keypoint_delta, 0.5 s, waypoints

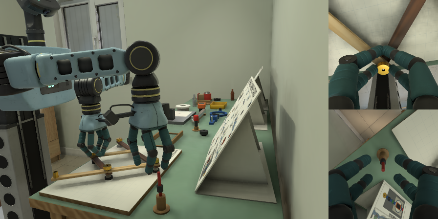R -42 212 485, 0 100 0, -54 0 84, 35, tips 19 -26 131, 19 26 131, -19 26 131, -19 -27 131. L -240 283 744, 1 100 0, -55 0 -84, 0, tips 18 5 129, 19 -5 130, -19 -16 130, -19 16 130. Base. Camera 326, -1 20 98, 100 5 0

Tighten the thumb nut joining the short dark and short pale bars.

R500500500498500504502500496i500500500m500500500r500500500 L495500496494499503506499491t500482490i500527482m500530483r500470483
